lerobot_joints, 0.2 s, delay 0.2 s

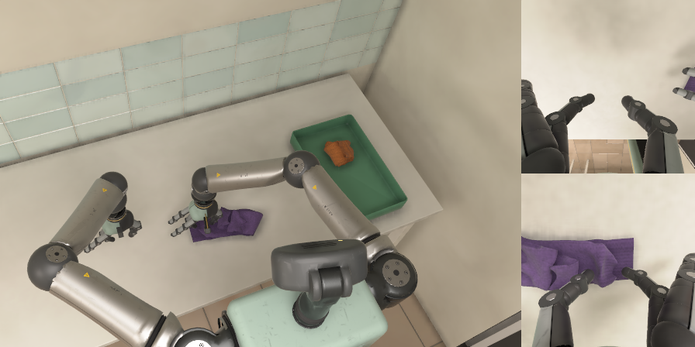R joints 94 -6 -124 67 -59 16 84, 561 41 840, 0 -1 -100, 12 99 -1, 40, tips 0 -30 145, 23 103 129, 0 28 147, -23 103 129. L joints 105 43 -121 93 -69 9 -135, 564 304 923, 1 1 -100, -6 -100 -1, 40, tips 0 30 145, 23 -102 129, 0 -28 146, -23 -103 129. Torso joints 758. Base. Camera -151 322 2364, 46 -30 -84, -39 -92 11
{"right_j1.pos": 93.9, "right_j2.pos": -6.2, "right_j3.pos": -123.9, "right_j4.pos": 67.3, "right_j5.pos": -59.5, "right_j6.pos": 16.1, "right_j7.pos": 83.5, "right_grip.pos": 32, "right_thumb_x.pos": 0.0, "right_thumb_y.pos": -30.0, "right_thumb_z.pos": 144.8, "right_index_x.pos": 23.0, "right_index_y.pos": 102.6, "right_index_z.pos": 129.2, "right_middle_x.pos": 0.0, "right_middle_y.pos": 28.1, "right_middle_z.pos": 146.6, "right_ring_x.pos": -23.0, "right_ring_y.pos": 102.9, "right_ring_z.pos": 128.7, "left_j1.pos": 105.2, "left_j2.pos": 43.4, "left_j3.pos": -120.9, "left_j4.pos": 92.7, "left_j5.pos": -68.9, "left_j6.pos": 9.0, "left_j7.pos": -134.9, "left_grip.pos": 31, "left_thumb_x.pos": 0.0, "left_thumb_y.pos": 29.6, "left_thumb_z.pos": 144.8, "left_index_x.pos": 23.0, "left_index_y.pos": -102.4, "left_index_z.pos": 129.2, "left_middle_x.pos": 0.0, "left_middle_y.pos": -27.8, "left_middle_z.pos": 146.5, "left_ring_x.pos": -23.0, "left_ring_y.pos": -102.9, "left_ring_z.pos": 128.7, "t1.pos": 758.1, "forward.pos": 0.0, "left.pos": 0.0, "turn_left.pos": 0.0}

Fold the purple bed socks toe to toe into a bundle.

{"right_j1.pos": 91.5, "right_j2.pos": -6.1, "right_j3.pos": -124.3, "right_j4.pos": 66.7, "right_j5.pos": -58.2, "right_j6.pos": 14.2, "right_j7.pos": 83.9, "right_grip.pos": 32, "right_thumb_x.pos": 0.0, "right_thumb_y.pos": -30.3, "right_thumb_z.pos": 145.1, "right_index_x.pos": 23.0, "right_index_y.pos": 101.8, "right_index_z.pos": 129.7, "right_middle_x.pos": 0.0, "right_middle_y.pos": 27.8, "right_middle_z.pos": 146.6, "right_ring_x.pos": -23.0, "right_ring_y.pos": 103.1, "right_ring_z.pos": 129.0, "left_j1.pos": 105.2, "left_j2.pos": 43.4, "left_j3.pos": -120.9, "left_j4.pos": 92.7, "left_j5.pos": -68.9, "left_j6.pos": 9.0, "left_j7.pos": -134.9, "left_grip.pos": 32, "left_thumb_x.pos": 0.0, "left_thumb_y.pos": 30.3, "left_thumb_z.pos": 144.9, "left_index_x.pos": 23.0, "left_index_y.pos": -102.1, "left_index_z.pos": 129.7, "left_middle_x.pos": 0.0, "left_middle_y.pos": -27.7, "left_middle_z.pos": 146.5, "left_ring_x.pos": -23.0, "left_ring_y.pos": -102.2, "left_ring_z.pos": 129.0, "t1.pos": 758.2, "forward.pos": 0.1, "left.pos": 0.2, "turn_left.pos": 0.0}
